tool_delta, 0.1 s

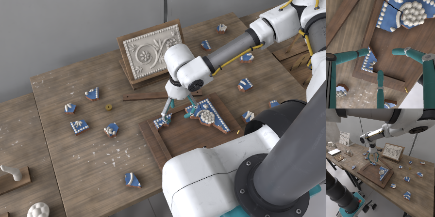R 51 895 560, 0 100 0, 29 0 -96, 62, tips 0 -38 200, 32 18 200, -32 18 200. Base. Camera 997, 0 84 55, 100 0 0

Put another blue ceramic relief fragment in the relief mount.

R500500499500500500525t500487500i512507500m488507500 B500500500
